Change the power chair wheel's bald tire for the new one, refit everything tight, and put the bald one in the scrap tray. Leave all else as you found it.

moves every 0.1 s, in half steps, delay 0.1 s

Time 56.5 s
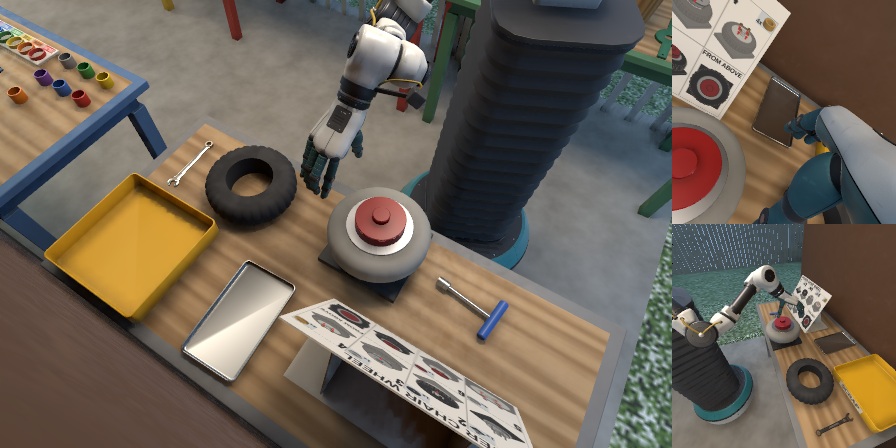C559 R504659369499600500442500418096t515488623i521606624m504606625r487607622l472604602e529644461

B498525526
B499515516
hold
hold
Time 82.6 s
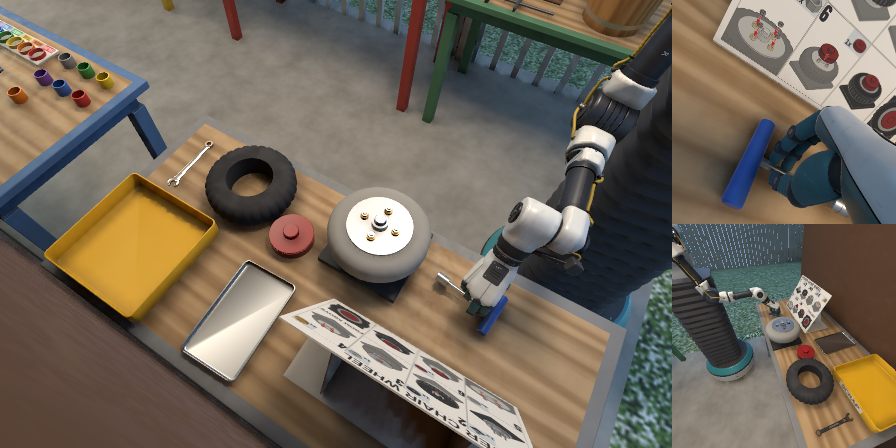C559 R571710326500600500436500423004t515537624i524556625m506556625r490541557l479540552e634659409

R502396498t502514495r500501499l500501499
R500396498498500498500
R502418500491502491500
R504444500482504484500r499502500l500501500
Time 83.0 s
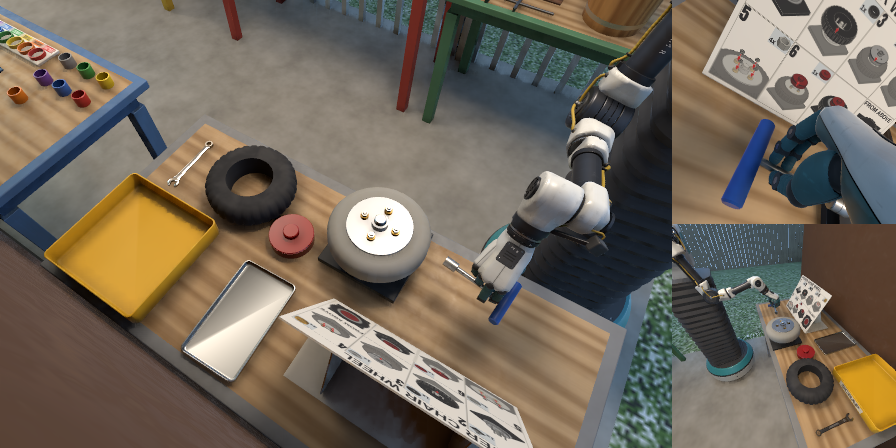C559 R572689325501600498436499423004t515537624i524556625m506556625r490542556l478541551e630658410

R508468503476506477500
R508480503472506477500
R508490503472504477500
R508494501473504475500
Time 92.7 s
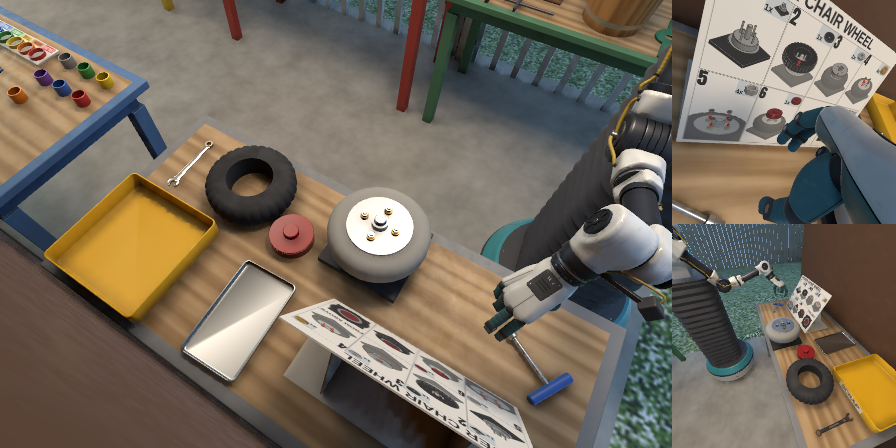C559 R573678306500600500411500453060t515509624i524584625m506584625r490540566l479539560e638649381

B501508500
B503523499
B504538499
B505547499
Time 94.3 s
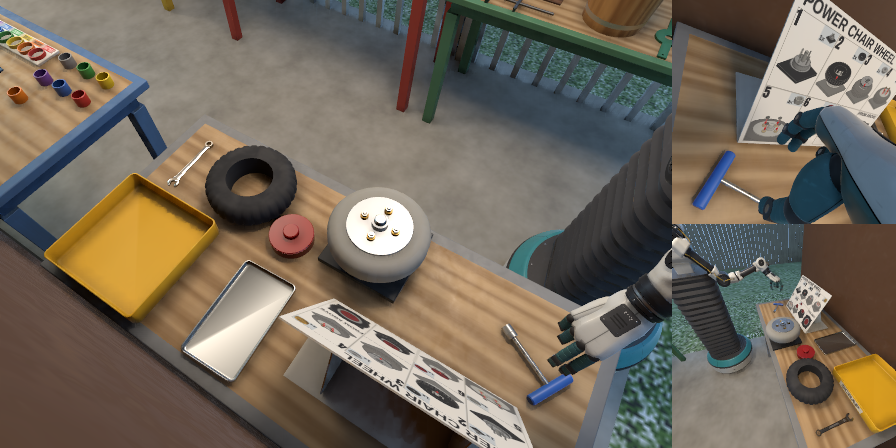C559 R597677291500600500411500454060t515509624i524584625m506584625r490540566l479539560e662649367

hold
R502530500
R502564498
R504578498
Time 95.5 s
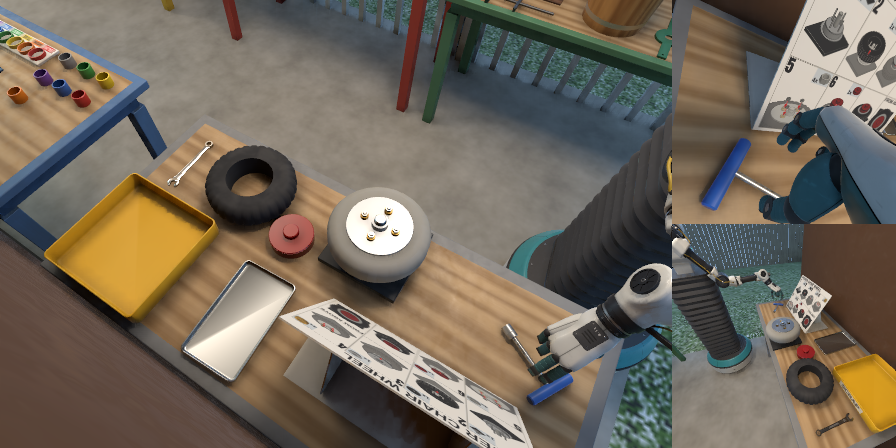C559 R596703292500600500411500455043t515518624i523575625m506577626r490540566l479539560e663650370

R503560506t500511500i500488500m500488500
R504556504500502500500t500501500i500499500m500499500
R504550504t500506499i500498500m500497499r500500498l500500498
R504534502t500503500i500498500m500497500r501500500l501500500
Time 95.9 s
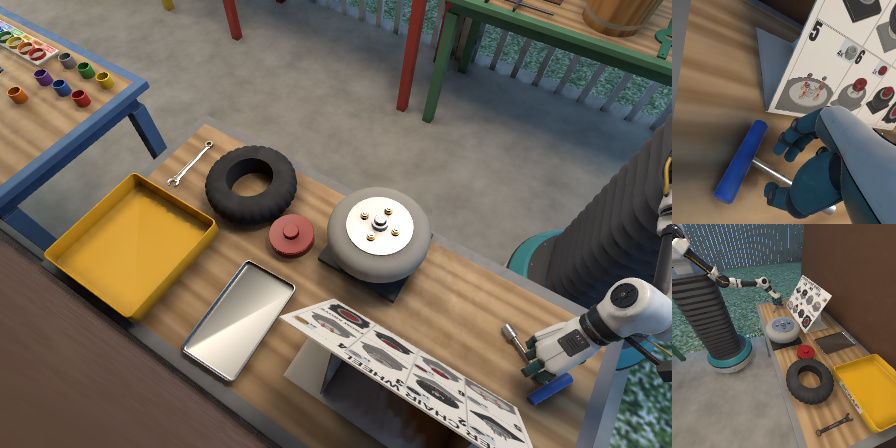C559 R596714293500600501410501456032t515524624i524570625m506571625r490540566l479539560e662650369

R504520500i500497500m500496500r501500500
R502504500i500498500r500500501l500500501
Rt500503499i500498499m500498499
Rt501509498i499495499m500496498r499500498l500500498
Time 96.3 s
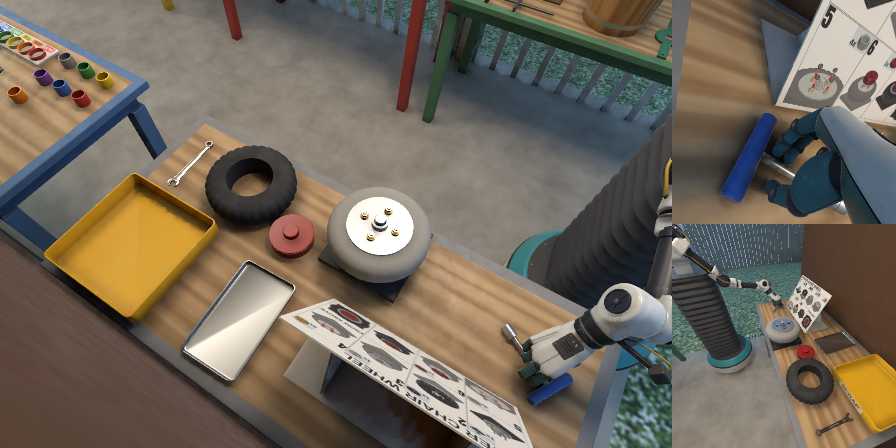C559 R596717293500600500410500456024t515527624i524567625m506567625r490540566l479539560e662649368

Rt500499500i500500501m501500500r500500501l501500500
R502498500t499501501i500498501m500497501r500500501
Rt499500501i501498500l500500501
Ri501496500m500496500
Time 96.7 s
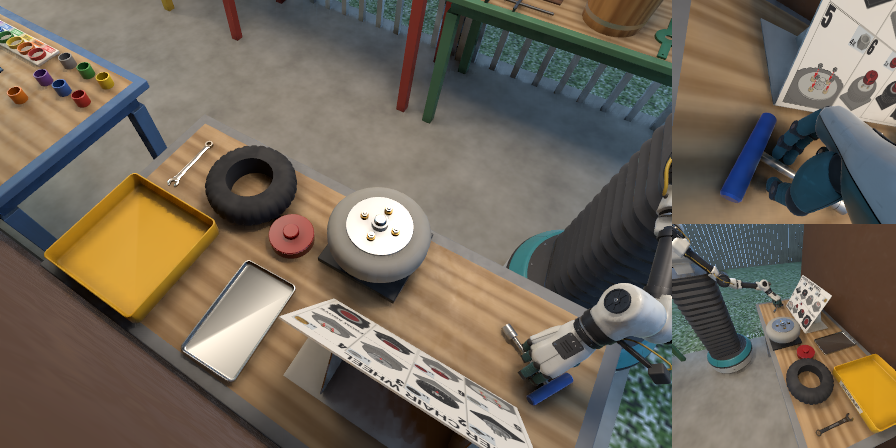C559 R596717293500600500410500456018t515530624i524563625m506563625r490540566l479539560e662649368

Rt500504500i500496500m500495500
Rt500505500i500496500m500495500
Ri500496500m500495500
Rt500505500i500495500m500495500
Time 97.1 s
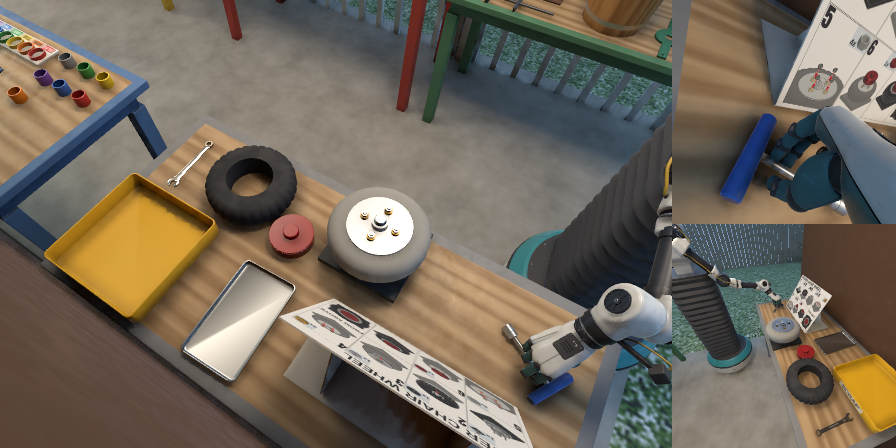C559 R596717293500600500410500456010t515533625i524558625m506558625r490540566l479539560e662649368

Rt500506500i500496500m500495500
Rt500506500i500495500m500495500
Rt500503499i500499500m500499499
Rt501508497i499497499m500497498r500500499l500500499
R502496502t501514495i498495498m500495497r500500497l501500497
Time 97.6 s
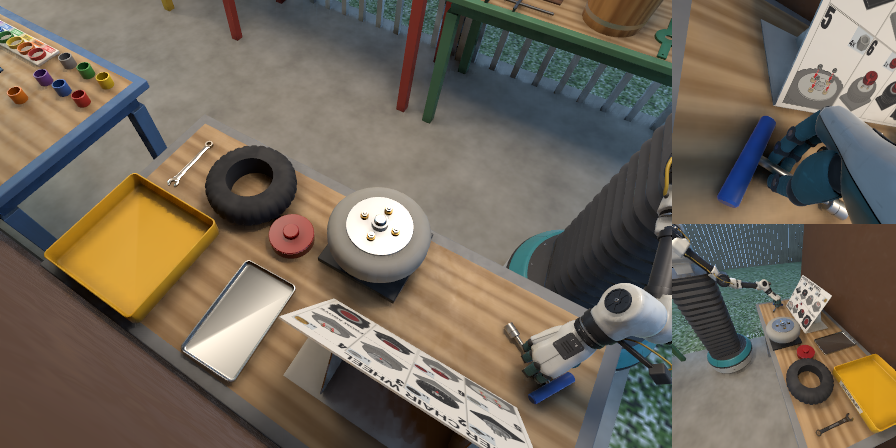C559 R596717293500600500410500456006t515534625i524556626m506556626r490540566l479539560e662649368

R502476504t502517494i498493497m499493496
R500450504r500500497
R500422502i499492497m499492497r500500497l501500497
R502404500m500493497
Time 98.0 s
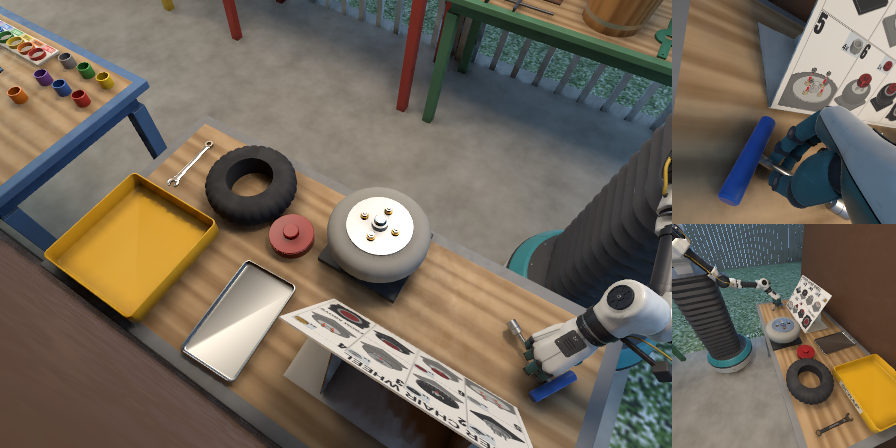C559 R596710293500600500410500456004t515536624i524556625m506555625r490540563l479539557e663651370

R504392504496500500500i498492497r500500497
R503390510491500495500r500500497l500500498
R500418514481500490500
R500448516472498485500
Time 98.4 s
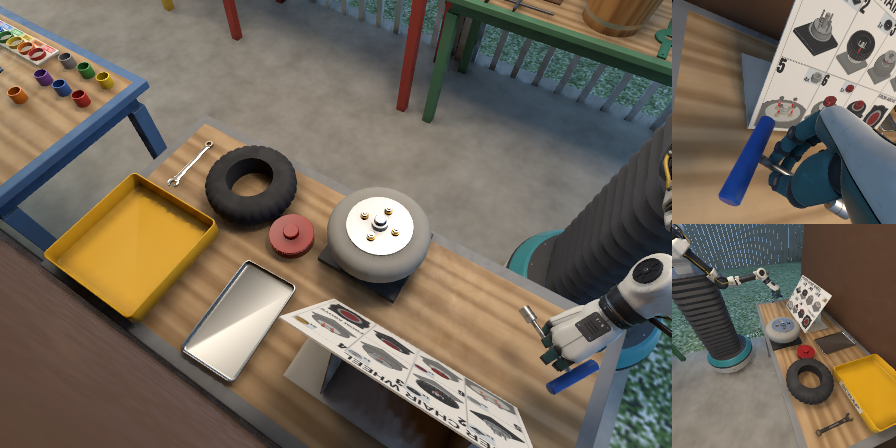C559 R596689294502600495410500456004t515536624i523555625m507555625r490540559l479539554e662653374

R500470520468498482500t501514495r500501498l500501498
R500480520466498482500
R500488520466498480500
R502492520466498480500r499501499l500501499
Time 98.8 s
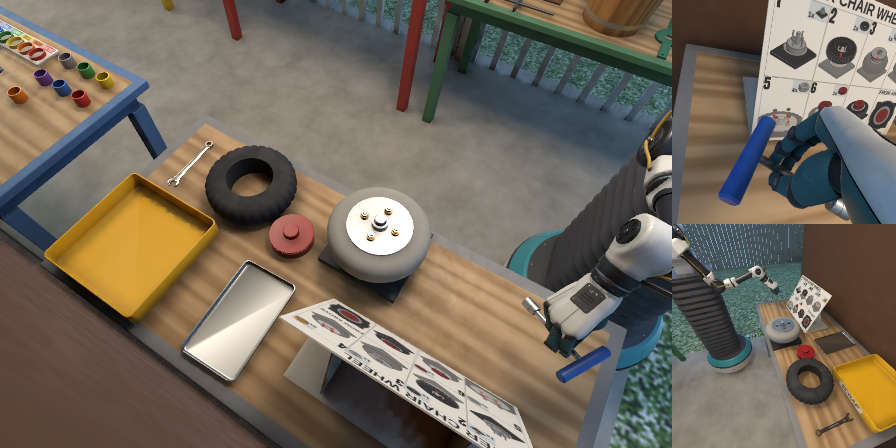C559 R596684298517593469411501454004t515536624i523555625m507555625r491540557l479540552e656657388

R502494520466500482500
R502494518466500482500
R502494520466498482500r500502499l500501500
R502498522466498482500
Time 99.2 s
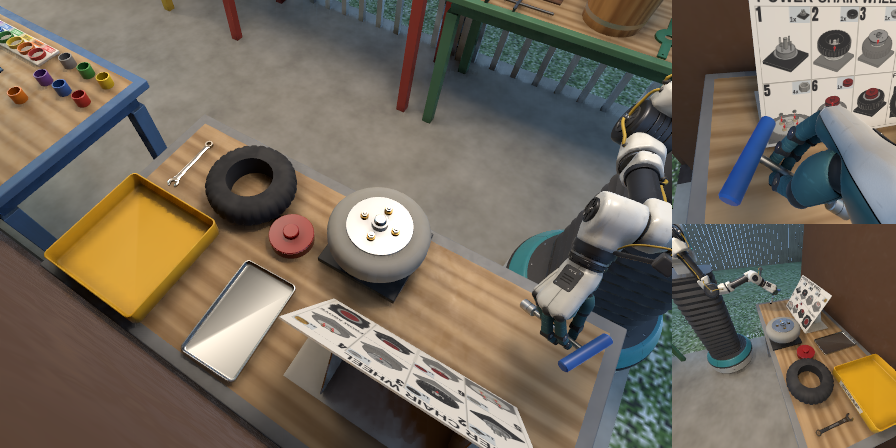C559 R596683301529579447412501453004t515536624i523555625m507555625r490541557l478541551e651658403

R499500524466500482500
R500502522466500482500
R500502520466498482500
R500504518466498482500
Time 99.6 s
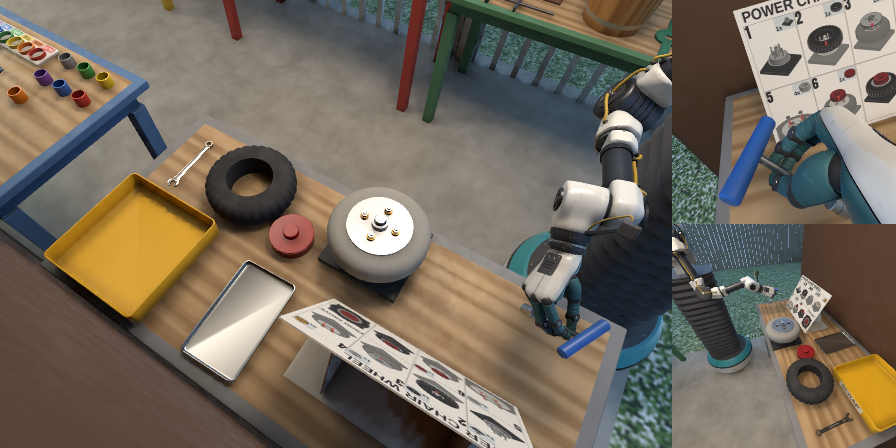C559 R597683304538562431412501453004t515536624i523555625m507555625r490543556l478542551e646656417

R500502518466498482500
R500502518468498482500
R498498514473500487500
R501500510479500490500
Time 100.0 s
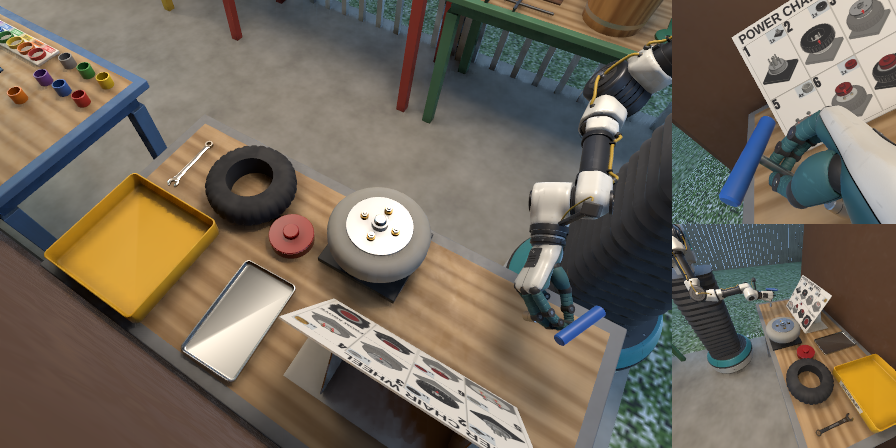C559 R596683308545536418413500451004t515536624i523555625m507555625r490543556l478542551e642653424

R503500508483498490500
R503500510483498490500
R503500508483500490500
R505500509483500490500
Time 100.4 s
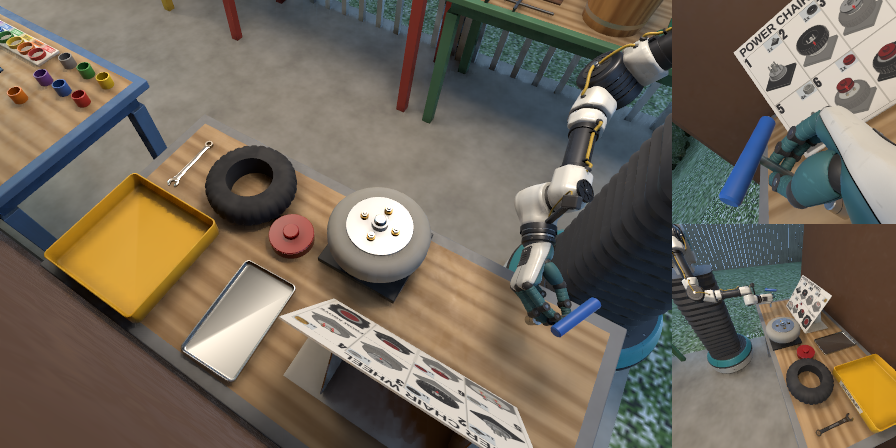C559 R596683310547523415413500451004t515536624i523555625m507555625r490543556l478542551e638650426

R505498509483498490500
R503498508483498490500
R503508508481498490500
R501524508481498490500
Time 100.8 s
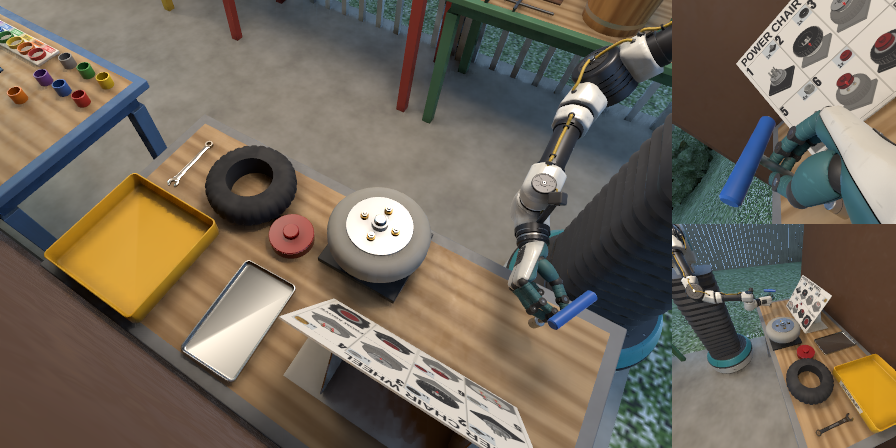C559 R596685312549507413413500451004t515536624i523555625m507555625r490543556l478542551e636649425

R499536506487500494500
R502542502
R504526500
hold
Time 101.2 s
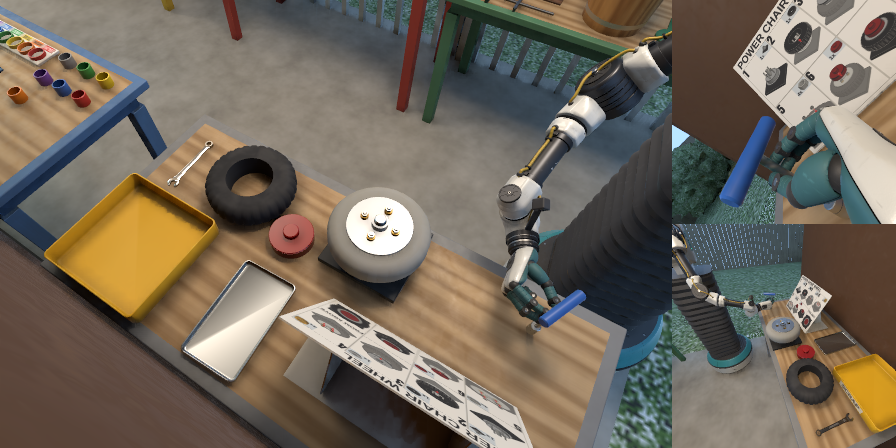C559 R596692313549500413413499451004t515536624i523555625m507555625r490543556l478542551e637651417

hold
hold
R502504498498500500500
R502510498494500499500
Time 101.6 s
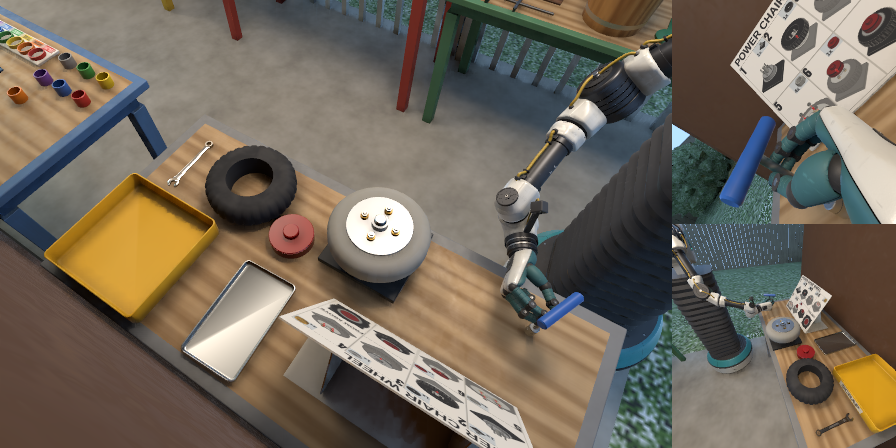C559 R596693313549500413413499451004t515536624i523555625m507555625r490543556l478542551e637651416

R502508496
R502504498
hold
hold
